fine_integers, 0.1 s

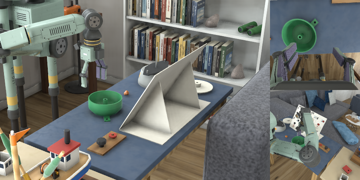R 515 -85 157, -1 -1 -100, -4 -100 1, 94. Base. Camera 1509 -1378 862, -48 77 -42, 85 53 1
51498,-8530,15663,31323,-683,-91,9359,0,0,0

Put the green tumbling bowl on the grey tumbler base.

52302,-4021,13563,31430,-1096,-34,5365,-10,3,0
